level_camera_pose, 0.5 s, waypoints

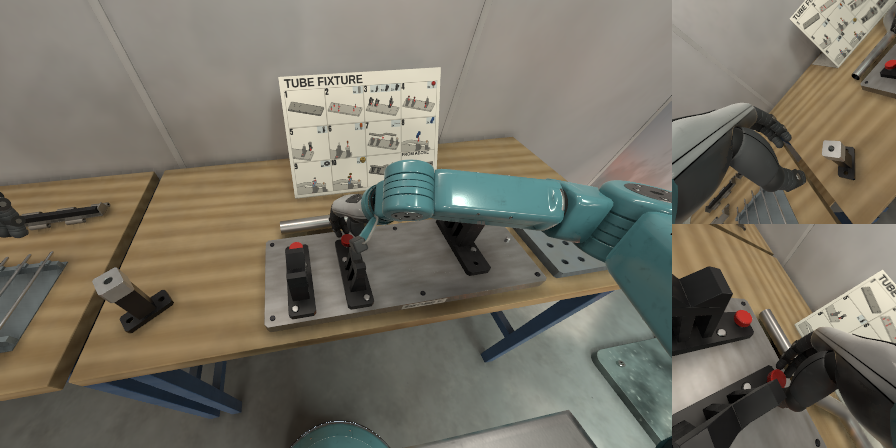R 25 422 337, 1 100 1, -59 0 81, 27, tips 14 26 124, 22 70 125, 4 67 124. L -409 239 175, 0 100 0, 0 0 -100, 47, tips 15 -16 125, 24 -77 126, 6 -78 125. Base. Camera 1337, 0 75 67, 100 0 0
R506605334501600501441500581027t500500500i500500500m500500500 L398560294500600500500500400047t500500500i500500500m500500500 B500500500

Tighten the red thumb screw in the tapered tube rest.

R506606334501600501402501520032t500497500i499500500m500504501 Lt500501500
